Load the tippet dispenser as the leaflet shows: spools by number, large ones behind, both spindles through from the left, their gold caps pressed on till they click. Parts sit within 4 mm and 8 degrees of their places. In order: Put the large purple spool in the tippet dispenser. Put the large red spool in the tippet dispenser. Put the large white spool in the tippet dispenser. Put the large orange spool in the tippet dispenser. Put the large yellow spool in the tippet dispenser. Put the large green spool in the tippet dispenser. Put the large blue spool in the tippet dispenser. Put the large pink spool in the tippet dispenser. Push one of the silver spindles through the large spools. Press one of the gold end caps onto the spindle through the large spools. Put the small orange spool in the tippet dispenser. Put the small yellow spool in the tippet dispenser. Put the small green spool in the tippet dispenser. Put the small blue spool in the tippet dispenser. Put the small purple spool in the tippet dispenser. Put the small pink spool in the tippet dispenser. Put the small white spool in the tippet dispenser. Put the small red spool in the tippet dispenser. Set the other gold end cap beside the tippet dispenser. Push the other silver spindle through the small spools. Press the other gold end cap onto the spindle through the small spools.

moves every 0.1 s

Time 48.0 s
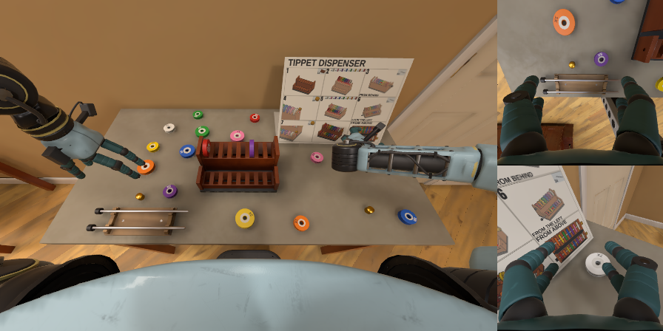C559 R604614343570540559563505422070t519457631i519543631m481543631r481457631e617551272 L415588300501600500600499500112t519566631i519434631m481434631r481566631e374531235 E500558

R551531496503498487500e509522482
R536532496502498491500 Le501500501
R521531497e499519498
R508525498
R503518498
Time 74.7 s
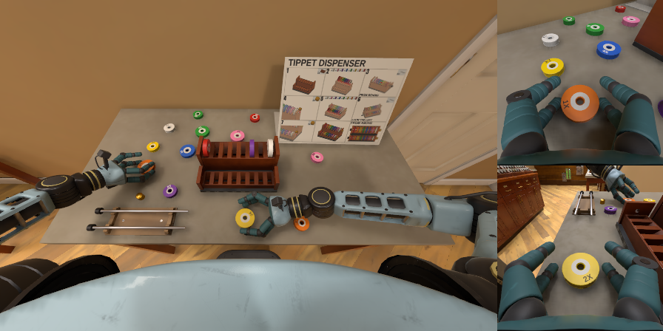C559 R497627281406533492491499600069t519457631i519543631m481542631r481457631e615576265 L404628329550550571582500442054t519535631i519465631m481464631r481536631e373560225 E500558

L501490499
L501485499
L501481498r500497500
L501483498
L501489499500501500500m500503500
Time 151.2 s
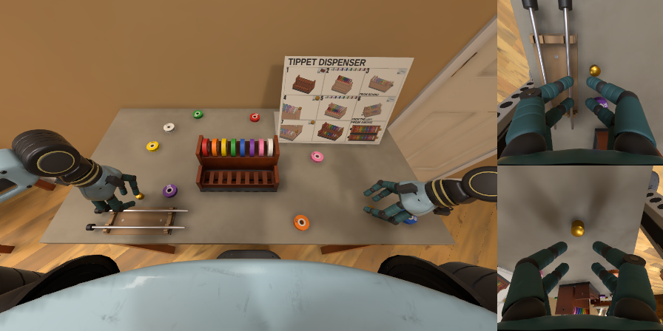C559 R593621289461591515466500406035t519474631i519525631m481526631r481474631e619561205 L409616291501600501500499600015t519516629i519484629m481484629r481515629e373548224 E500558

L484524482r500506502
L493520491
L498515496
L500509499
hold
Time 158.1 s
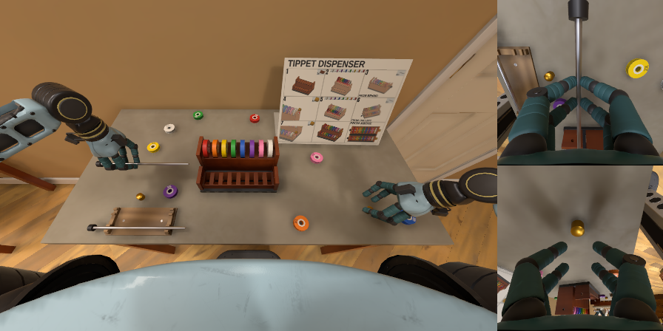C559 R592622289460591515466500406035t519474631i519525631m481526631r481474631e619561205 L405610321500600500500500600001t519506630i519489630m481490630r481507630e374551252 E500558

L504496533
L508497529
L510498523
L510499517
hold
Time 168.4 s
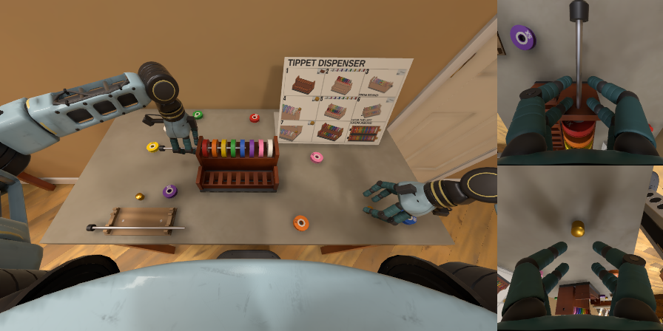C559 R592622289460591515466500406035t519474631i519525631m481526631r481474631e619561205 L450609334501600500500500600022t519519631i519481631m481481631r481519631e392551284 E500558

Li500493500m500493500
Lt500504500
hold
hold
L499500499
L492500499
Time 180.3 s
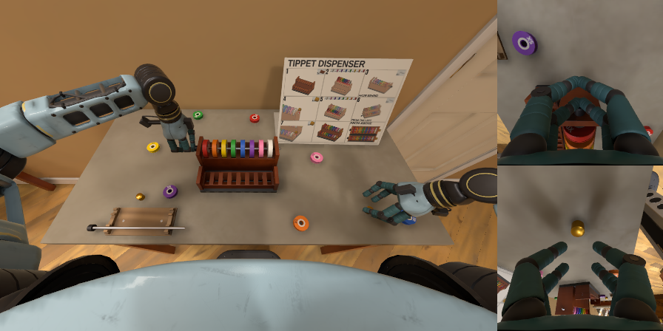C559 R593622289460591515466500406035t519474631i519525631m481526631r481474631e619561205 L448610334500600500500500600000t519502630i519493631m481495630r481505630e391552283 E500558

hold
R502505499
R504510499
R504515499
R503517499i500499500m500499500r500501500
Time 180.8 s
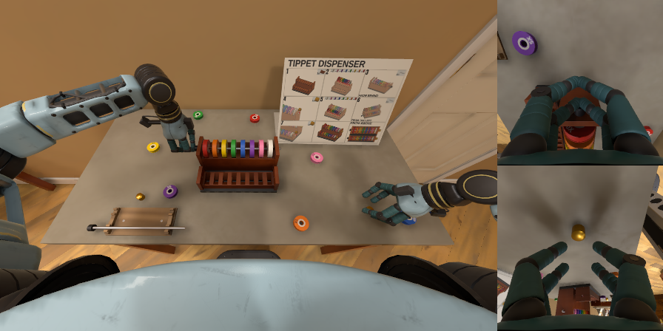C559 R593625289460591515466500406035t519474631i519525631m481526631r481474631e619561205 L448610334500600500500500600000t519502630i519493631m481495630r481505630e391552283 E500558

R502515499t500503500i500493499m500493499r500506499
R501513499t500499500i500499500m500499500r500501500
Rt500501500
hold
hold
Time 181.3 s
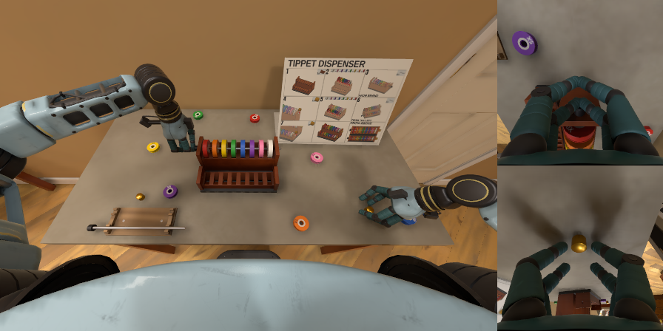C559 R594629289460591515466500406032t519476631i519524631m481524631r481476631e620561207 L448610334500600500500500600000t519502630i519493631m481495630r481505630e391552283 E500558

Ri500499500m500499500r500501500
Rt500503500i500493499m500493499r500506499
Rt500504500i500495500m500495500r500504500
Rt500504500i500495500m500495500r500504500
Rt500504500i500496500m500496500r500504500
Rt500504500i500496500m500496500r500504500
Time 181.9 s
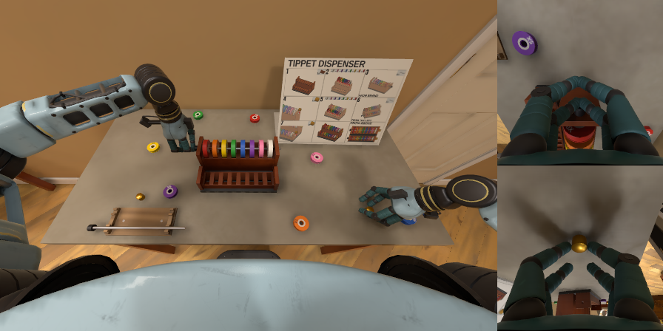C559 R594629289461591515466500406020t519481631i519517631m481517631r481482631e620561206 L448610334500600500500500600000t519502630i519493631m481495630r481505630e391552283 E500558

Rt500504500i500495500m500495500r500504500
Rt500499500i500501500m500496500r500504500
Ri500501500m500496500r500504500
Rm500496500r500504500
Rm500496500r500504500
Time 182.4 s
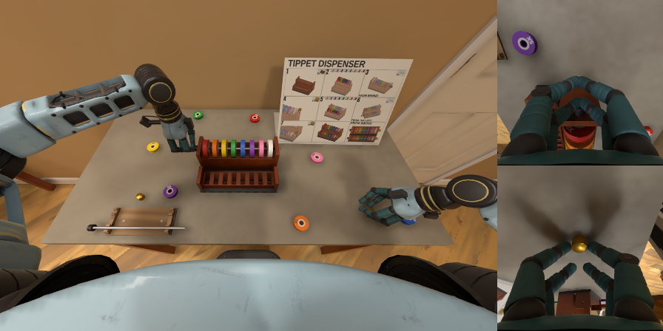C559 R594629289461591515466500406021t519480631i519518631m481511631r481487631e620561206 L448610334500600500500500600000t519502630i519493631m481495630r481505630e391552283 E500558

Rm500496500r500504500
Rm500496500r500504500
Rm500496500r500504500
Rm500496500r500504500
Rr500504500
Rt500504499i500492497m500494497r500506497
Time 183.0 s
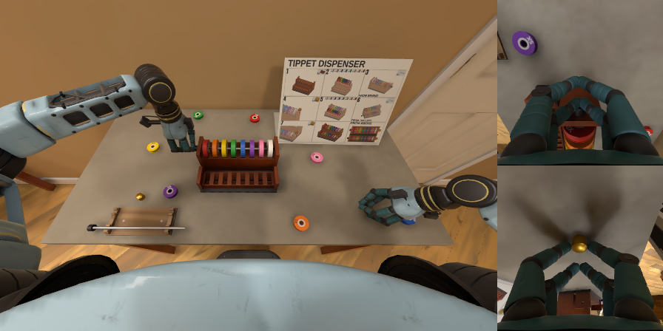C559 R594629289461591515466500406021t519480631i519518631m481507631r481492631e620561206 L448610334500600500500500600000t519502630i519493631m481495630r481505630e391552283 E500558

Rt500516494i500475489m500478487r500521488
Rt500501500i500498499m500498499r500502499
Rt500510496i500484493m500483491r500517491
Rt500521490i500470483m500470479r500530480
Rt500527485i500461474m500462469r500538470
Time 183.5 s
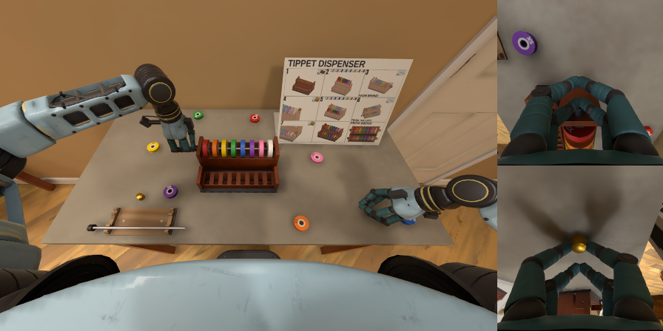C559 R594629289461591515466500406016t519483630i519515630m481505630r481495630e620561206 L448610334500600500500500600000t519502630i519493631m481495630r481505630e391552283 E500558

Rt500526486
Rt500524488
R501495499
R500489499
R498481501499502501500
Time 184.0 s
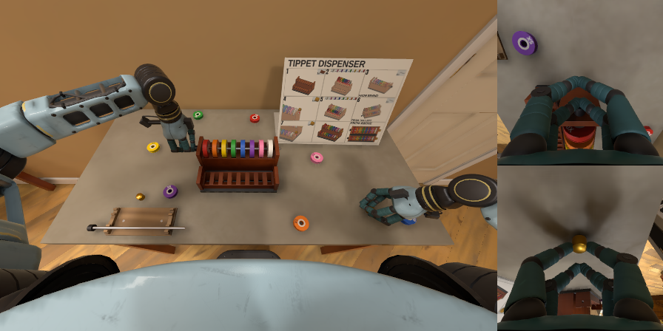C559 R594628289461591515466500406015t519484629i519515630m481504630r481495630e620561206 L448610334500600500500500600000t519502630i519493631m481495630r481505630e391552283 E500558

R495477504497506503500e501502503
R491479510494511505500
R487484515492516507500
R484489518490518509500
R484492518489519510500
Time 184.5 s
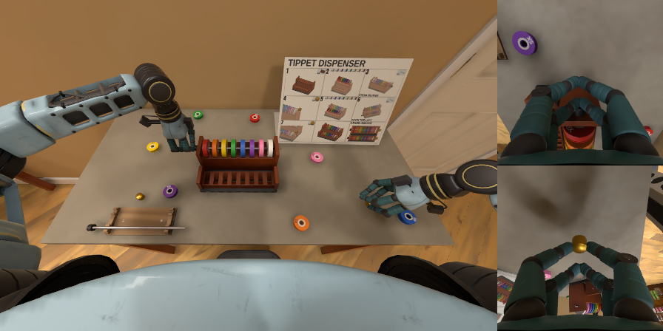C559 R590620293457589514451490413015t519484629i519515630m481504630r481495630e622560210 L448609334500600500500500600000t519502630i519493631m481495630r481505630e391552283 E500558

R484495516489519510500
R485496515488520509500
R486497514488520509500
R486497514488519509500
R487497513488519509500
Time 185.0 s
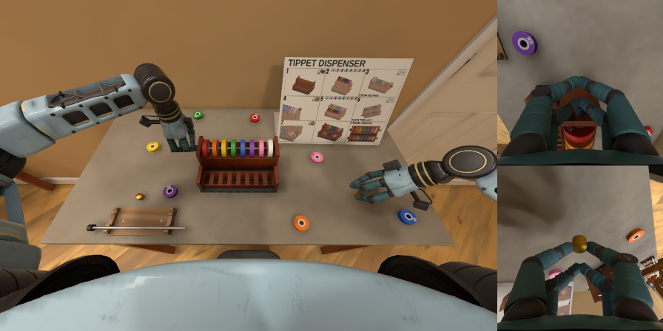C559 R583618300448585512432468434015t519484629i519515630m481504630r481495630e625558219 L448609334500600500500500600000t519502630i519493631m481495630r481505630e391552283 E500558

R488497513487518509500
R488497512486518509500
R488498512486518509500
R488498511486518508500
R489498511486518508500
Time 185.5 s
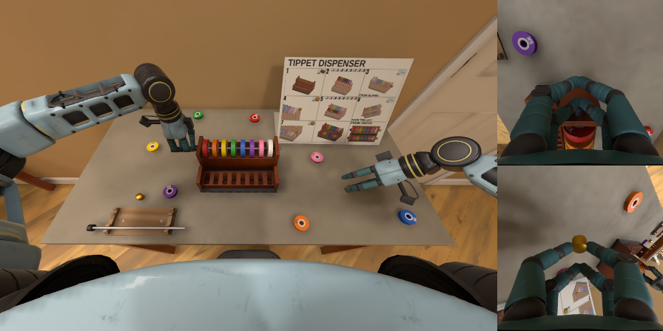C559 R578617306441580510424448461015t519484629i519515630m481504630r481495630e626555227 L448609334500600500500500600000t519502630i519493631m481495630r481505630e391552283 E500558

R488498511485518508500
R489498511485518509500
R489498511485517508500i500461473
R490497511485516508500
R489497512484516508500
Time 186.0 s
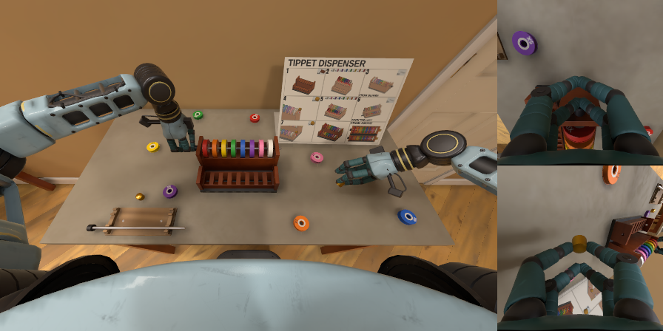C559 R573617310434575508425434494015t519484629i519515630m481504630r481495630e627553235 L448609334500600500500500600000t519502630i519493631m481495630r481505630e391552283 E500558

R489498512483516508500
R489498511483516508500
R489498511483516508500
R489499510483515508500
R489499510483515508500
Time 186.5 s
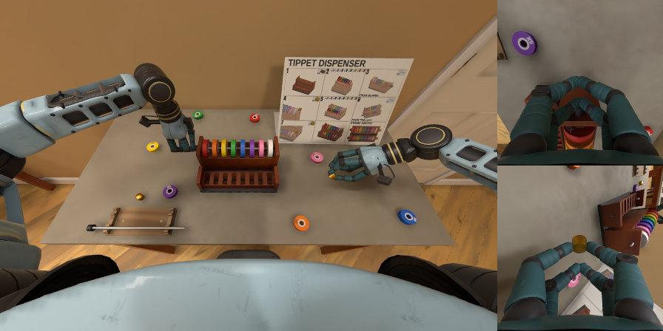C559 R568616315427569506435429528015t519484629i519515630m481504630r481495630e627552243 L448609334500600500500500600000t519502630i519493631m481495630r481505630e391552283 E500558

R489499510482515507500
R489499511482515507500
R489499511481514507500
R489499511481514507500
R488498511481513507500
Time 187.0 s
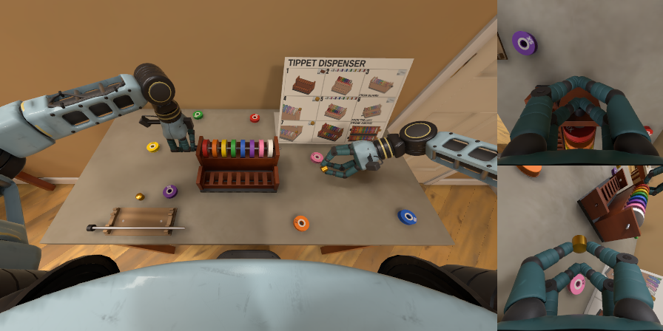C559 R563615320422562504451435558015t519484629i519515630m481504630r481495630e625551250 L448609333500600500500500600000t519502630i519493631m481495630r481505630e391552283 E500558

R488498511481513507500
R487498511481513507500
R487499511481513507500e494505517 Le501500500
R486499511480512506500
R486499511480512506500
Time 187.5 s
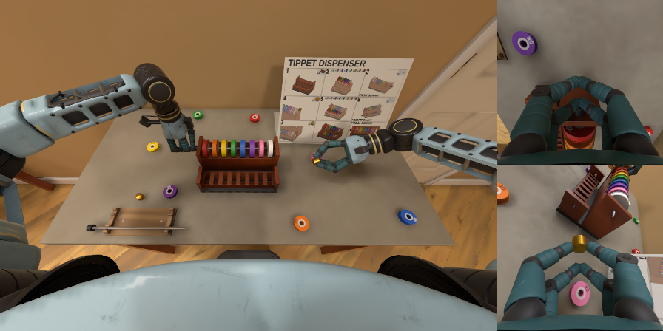C559 R557615325417555502470451582015t519484629i519515630m481504630r481495630e623551258 L448609333500600500500500600000t519502630i519493631m481495630r481505630e391552282 E500558

R485498511480511506500e492509517
R483498512480511507500
R482498512479511507500e492515515
R481499512479511506500
R479499511479510506500e491517514
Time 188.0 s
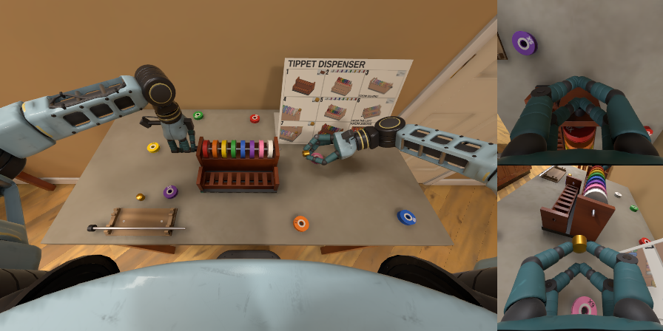C559 R550614331412548500488477597015t519484629i519515630m481504630r481495630e620556264 L448610333500600500500500600000t519502630i519493631m481495630r481505630e391552282 E500558

R476500509479509506500e491517513
R474500506483508505500
R473500503488506503500e492515509
R477499501493504502500
R482499500
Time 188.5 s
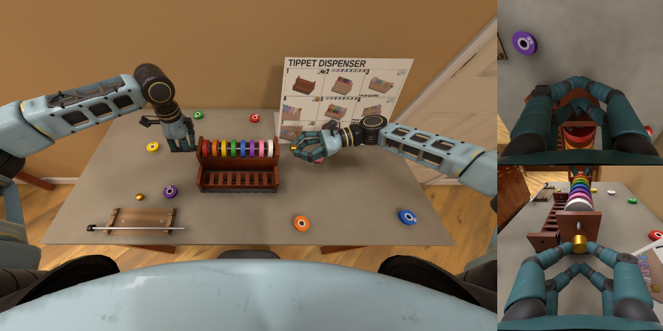C559 R539614334409542498498500600015t519484629i519515630m481504630r481495630e617562269 L448610333501600500500500600000t519502630i519493631m481495630r481505630e391552282 E500558

R490499499
R495499499t500523490i500461472
hold
hold
hold
